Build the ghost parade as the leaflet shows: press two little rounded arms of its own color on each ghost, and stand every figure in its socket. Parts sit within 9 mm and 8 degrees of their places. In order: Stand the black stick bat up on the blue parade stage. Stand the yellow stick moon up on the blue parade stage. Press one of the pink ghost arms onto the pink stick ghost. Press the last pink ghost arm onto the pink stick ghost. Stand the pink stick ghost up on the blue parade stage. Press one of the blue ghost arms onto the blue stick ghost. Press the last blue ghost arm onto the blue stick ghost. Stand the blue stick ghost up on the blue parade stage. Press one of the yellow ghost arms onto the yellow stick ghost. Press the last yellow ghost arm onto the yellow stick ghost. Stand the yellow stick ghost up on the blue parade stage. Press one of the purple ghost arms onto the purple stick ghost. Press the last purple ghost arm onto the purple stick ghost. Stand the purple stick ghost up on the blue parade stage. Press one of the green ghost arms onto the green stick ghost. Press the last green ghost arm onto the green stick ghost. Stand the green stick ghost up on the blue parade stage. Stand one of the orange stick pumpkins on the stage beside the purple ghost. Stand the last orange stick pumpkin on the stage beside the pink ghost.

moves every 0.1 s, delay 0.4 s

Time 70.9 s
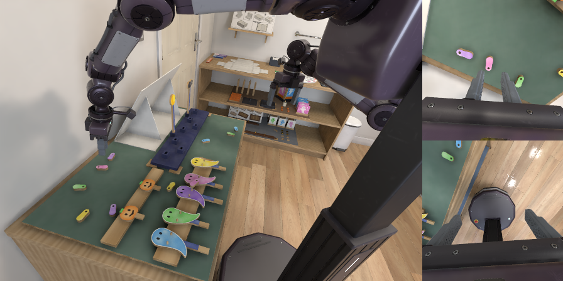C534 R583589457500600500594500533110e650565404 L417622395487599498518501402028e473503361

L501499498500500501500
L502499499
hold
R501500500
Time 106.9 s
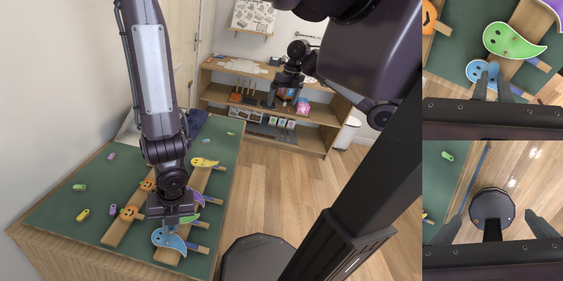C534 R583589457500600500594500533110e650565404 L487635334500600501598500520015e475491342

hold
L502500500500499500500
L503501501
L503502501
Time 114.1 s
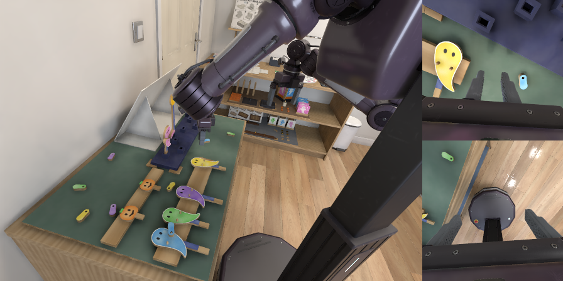C534 R583589458500600500594500533110e650565404 L503632438500600500483500598028e498547362

L501510509501495501500e508503508
L500505502e503501502
hold
L501499499500500500500
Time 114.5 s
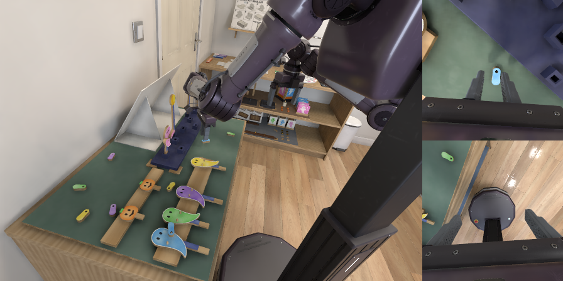C534 R583589458500600500594500533110e650565404 L506637453501600499462501592028e512555376

hold
hold
L501500499
L501502499e503502500
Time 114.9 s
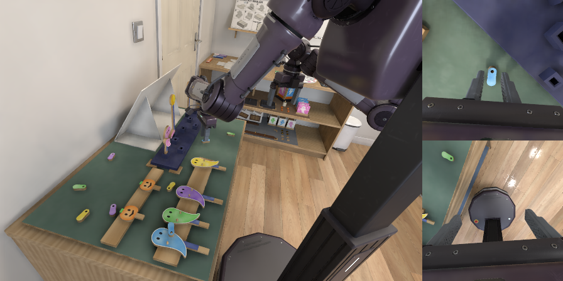C534 R583589457500600500594500533110e650565404 L506639454500600500459500591028e514556378

L501505499e505502499
L501507499501500501500e504502500
L500507499e503501500
L501507499e503501500
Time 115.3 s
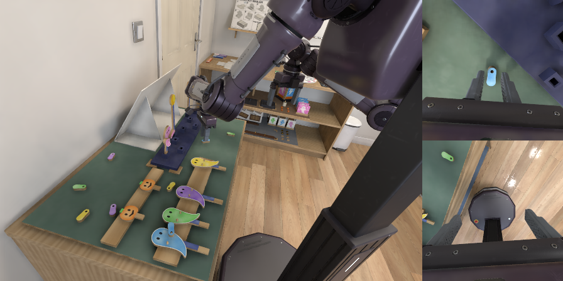C534 R583589458500600500594500533110e650565404 L506639455500600500459500591028e514556378

L501505499e504502501
L501503498e504502501
L501501499
hold
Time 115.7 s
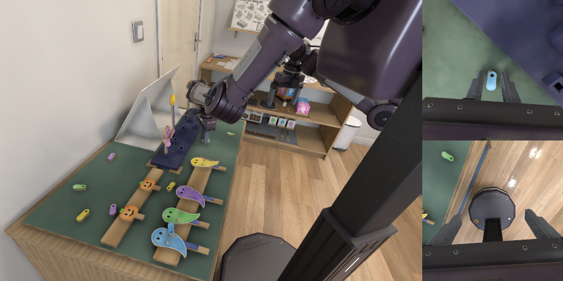C534 R583589457500600500594500533110e650565404 L506643454500600500459499591028e516557377

hold
L501499500500499500472
hold
hold
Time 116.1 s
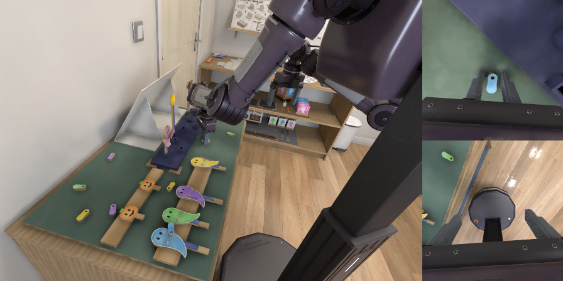C534 R583589457500600500594500533110e650565404 L506644454500600500459499591028e517558376

L501498499
hold
hold
hold
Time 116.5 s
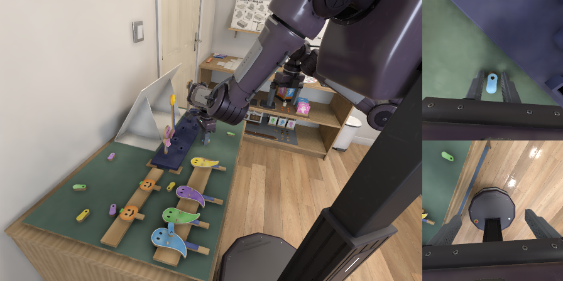C534 R583589457500600500594500533110e650565404 L506644454500600500458500591028e517558377

hold
L501492499e505502500
L501486499500501500500e510505498
L502485497500502500500e510505497
L502487494500503500500e508504496
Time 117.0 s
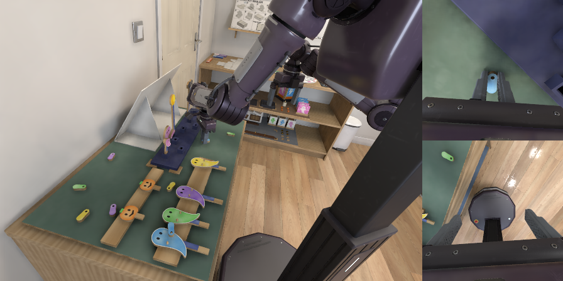C534 R583589457500600500594500533110e650565404 L506644454500600500458500591015e517558376

L500488487500507501500e508504492
L499488480499512501500
L498489475500515500500
L497491472500516500500e508503483
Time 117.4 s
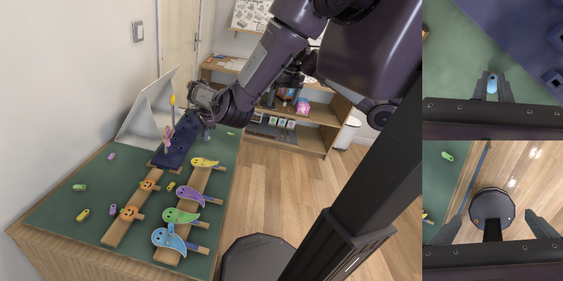C534 R583589457500600500594500533110e650565404 L506639454500600501460499592015e521560375

L498492471499517500500e515505483
L499493470499518500500e517504483
L498494470500518500500e516503483
L499494471500517500500e516503485
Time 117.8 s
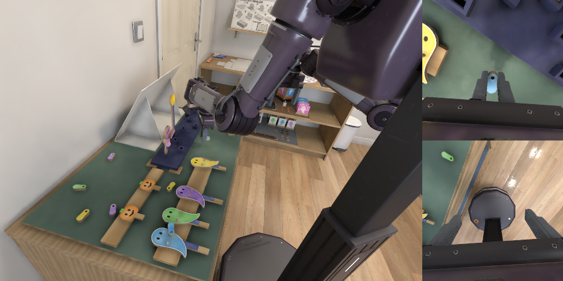C534 R583589457500600500594500533110e650565404 L505634445499600501478499598015e523561368

L498494471500517500500e516502487
L497495471499517500500e516501487
L497496470499517500500e515500487
L498497470500518500500e509499484
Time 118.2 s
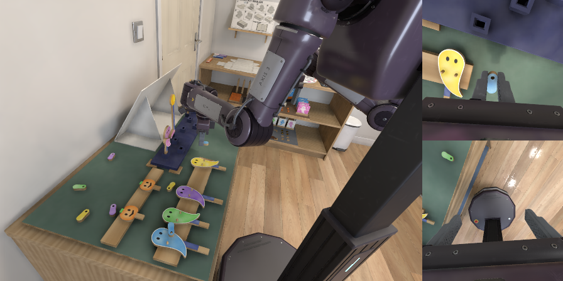C534 R583589457500600500594500533110e650565404 L503631432500600501505499600015e530563359

L497497470500518500500
L497497470500517500500
L497497470500517500500
L498497471500517500500
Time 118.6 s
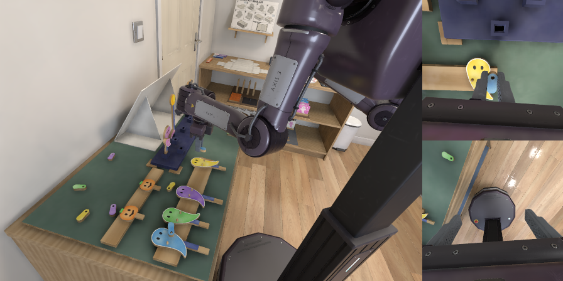C534 R583589457500600500594500533110e650565404 L501630419500600501531499595015e536563352

L498498471500517500500e487485469
L498499471500517500500e487483468
L497499471500518500500
L497499471500518500500
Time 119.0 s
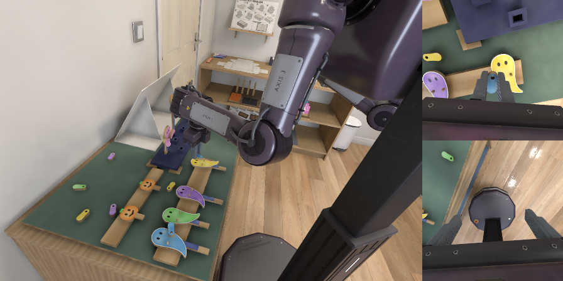C534 R583589457500600500594500533110e650565404 L498628406500600501556499583015e535561341

L498499471500517500500
L498498471500517501500
L498498471500517501500
L497499471500517500500
